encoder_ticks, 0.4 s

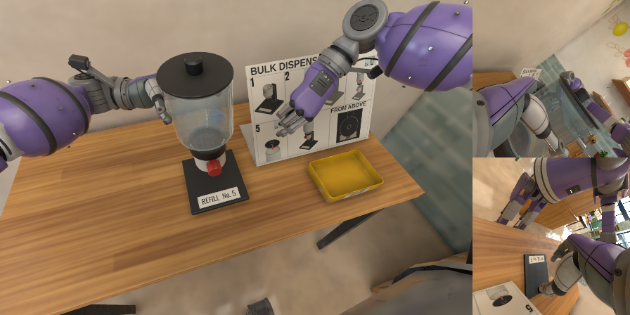R joints 72 74 -59 100 124 -79 -121, 402 -266 1019, 34 29 -89, -66 75 0, 33, tips 15 14 124, 15 80 125, 6 44 74, -10 40 66. L joints 91 19 -93 56 -4 76 164, 448 -71 1110, -87 -49 0, -49 87 0, 96, tips 15 18 120, 21 -118 117, 4 -118 119, -13 -117 116. Torso joints 492. Base. Head -22 55. Camera 119 -27 1375, 54 -21 -82, -37 -93 0
2869,2885,1381,3191,3457,1145,675,33,15,14,124,15,80,125,6,44,74,-10,40,66,3088,2261,986,2681,2001,2910,3910,96,15,18,120,21,-118,117,4,-118,119,-13,-117,116,492,0,0,2048,1801,2670

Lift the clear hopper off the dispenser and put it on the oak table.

2869,2887,1382,3196,3456,1148,678,33,15,14,124,15,81,125,6,44,74,-10,40,66,3080,2320,993,2783,2006,2814,3906,96,16,-13,125,20,-94,125,4,-103,122,-13,-110,119,492,0,0,2048,1801,2669
